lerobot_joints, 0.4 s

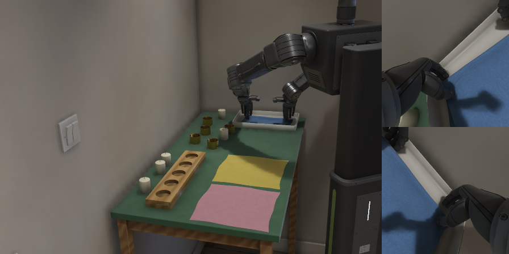R joints 75 10 -122 81 37 -71 123, 534 -49 18, 3 -2 -100, 91 -41 4, 30, tips 12 18 104, 17 60 105, 3 61 105, -10 61 102, -23 63 92. L joints 61 21 -90 50 79 -26 -7, 644 106 18, 3 -2 -100, -81 59 -4, 31, tips 13 -18 105, 18 -61 105, 3 -61 105, -11 -61 102, -23 -63 92. Torso joints 864. Base. Camera -1275 995 749, 90 -27 -35, -30 -95 -5
{"right_j1.pos": 74.5, "right_j2.pos": 10.3, "right_j3.pos": -122.0, "right_j4.pos": 81.1, "right_j5.pos": 37.1, "right_j6.pos": -70.6, "right_j7.pos": 123.3, "right_grip.pos": 37, "right_thumb_x.pos": 12.2, "right_thumb_y.pos": 18.2, "right_thumb_z.pos": 104.4, "right_index_x.pos": 17.3, "right_index_y.pos": 60.4, "right_index_z.pos": 105.2, "right_middle_x.pos": 3.3, "right_middle_y.pos": 60.5, "right_middle_z.pos": 105.4, "right_ring_x.pos": -10.2, "right_ring_y.pos": 60.8, "right_ring_z.pos": 102.2, "right_little_x.pos": -23.4, "right_little_y.pos": 62.5, "right_little_z.pos": 91.8, "left_j1.pos": 61.3, "left_j2.pos": 21.0, "left_j3.pos": -90.0, "left_j4.pos": 50.3, "left_j5.pos": 79.4, "left_j6.pos": -26.2, "left_j7.pos": -6.9, "left_grip.pos": 38, "left_thumb_x.pos": 13.4, "left_thumb_y.pos": -17.7, "left_thumb_z.pos": 104.7, "left_index_x.pos": 17.9, "left_index_y.pos": -61.0, "left_index_z.pos": 105.4, "left_middle_x.pos": 3.4, "left_middle_y.pos": -61.2, "left_middle_z.pos": 104.8, "left_ring_x.pos": -11.0, "left_ring_y.pos": -60.5, "left_ring_z.pos": 101.9, "left_little_x.pos": -23.2, "left_little_y.pos": -62.8, "left_little_z.pos": 91.8, "t1.pos": 863.9, "forward.pos": 0.0, "left.pos": 0.0, "turn_left.pos": 0.0}

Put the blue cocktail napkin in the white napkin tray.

{"right_j1.pos": 76.3, "right_j2.pos": 11.2, "right_j3.pos": -121.2, "right_j4.pos": 84.1, "right_j5.pos": 37.9, "right_j6.pos": -72.5, "right_j7.pos": 123.1, "right_grip.pos": 37, "right_thumb_x.pos": 13.9, "right_thumb_y.pos": 18.2, "right_thumb_z.pos": 104.4, "right_index_x.pos": 17.2, "right_index_y.pos": 61.2, "right_index_z.pos": 105.0, "right_middle_x.pos": 3.3, "right_middle_y.pos": 60.4, "right_middle_z.pos": 105.5, "right_ring_x.pos": -10.2, "right_ring_y.pos": 60.8, "right_ring_z.pos": 102.2, "right_little_x.pos": -23.4, "right_little_y.pos": 63.2, "right_little_z.pos": 92.1, "left_j1.pos": 62.9, "left_j2.pos": 23.4, "left_j3.pos": -90.6, "left_j4.pos": 55.2, "left_j5.pos": 76.3, "left_j6.pos": -27.5, "left_j7.pos": -2.0, "left_grip.pos": 37, "left_thumb_x.pos": 12.4, "left_thumb_y.pos": -18.6, "left_thumb_z.pos": 105.2, "left_index_x.pos": 17.9, "left_index_y.pos": -60.9, "left_index_z.pos": 105.4, "left_middle_x.pos": 3.3, "left_middle_y.pos": -61.2, "left_middle_z.pos": 104.8, "left_ring_x.pos": -11.0, "left_ring_y.pos": -60.6, "left_ring_z.pos": 101.9, "left_little_x.pos": -23.4, "left_little_y.pos": -62.8, "left_little_z.pos": 91.2, "t1.pos": 863.7, "forward.pos": 0.0, "left.pos": 0.0, "turn_left.pos": 0.0}
